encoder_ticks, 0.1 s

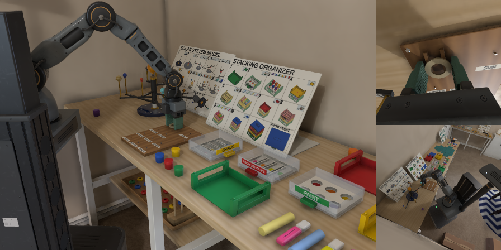R joints 72 48 93 0 39 -21, 215 -473 788, 0 0 -100, -78 -63 0, 46. Torso joints 469. Base. Camera -1048 -607 1285, 93 6 -37, 5 -100 -2
2865,2598,3102,2048,2492,1810,46,469,0,0,2048

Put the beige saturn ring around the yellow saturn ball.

2865,2598,3101,2048,2492,1810,43,469,0,0,2048
